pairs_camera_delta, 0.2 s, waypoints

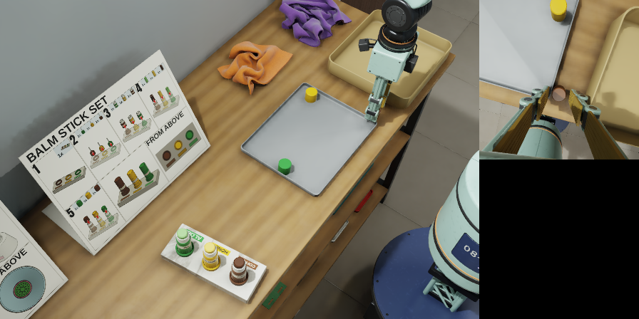R 377 -147 1525, 0 59 81, 49 -71 51, 50. Camera 1194, 1 -58 -81

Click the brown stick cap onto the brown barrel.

position x=+0 y=+1 z=+1 rotation rx=+0.1 ry=-0.1 rz=+0.1
